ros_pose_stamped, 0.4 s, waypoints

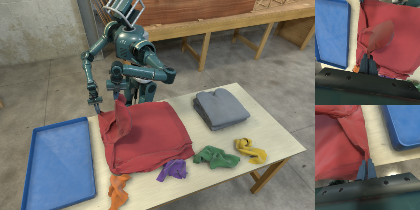R 451 128 836, 18 56 -81, 95 -30 0, 4. L 384 399 1157, 17 -5 -98, -92 34 -18, 3. Base. Camera 698 1240 1938, -43 -57 -70, -80 60 0
right_pose: {position: {x: 0.4509, y: 0.1276, z: 0.8357}, orientation: {x: -0.766, y: -0.564, z: -0.248, w: 0.182}}
right_gripper: {position: 0.0043}
left_pose: {position: {x: 0.3841, y: 0.3994, z: 1.1571}, orientation: {x: -0.572, y: 0.815, z: -0.071, w: 0.056}}
left_gripper: {position: 0.0027}
base: {forward: 0.0000, left: 0.0000, turn_left: 0.000}

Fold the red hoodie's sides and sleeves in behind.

right_pose: {position: {x: 0.4494, y: 0.1281, z: 0.8356}, orientation: {x: -0.766, y: -0.565, z: -0.249, w: 0.181}}
right_gripper: {position: 0.0000}
left_pose: {position: {x: 0.3843, y: 0.3994, z: 1.1569}, orientation: {x: -0.572, y: 0.816, z: -0.068, w: 0.057}}
left_gripper: {position: 0.0000}
